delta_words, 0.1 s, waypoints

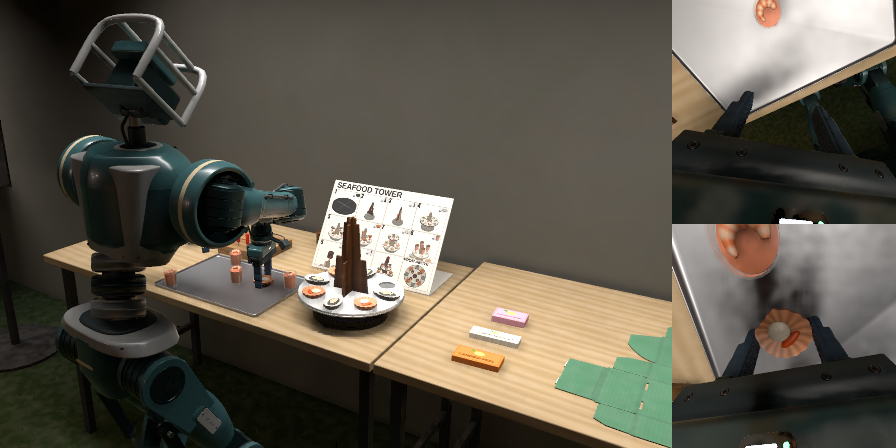R -220 772 1742, 0 100 1, -29 1 -96, 61. L -380 632 1684, 0 100 1, 29 0 -96, 73. Base. Camera 1543, 0 32 95, 100 0 0

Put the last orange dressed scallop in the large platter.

R up 16 ccw 1 close 3 L right 0 tipaway 0 B500500500
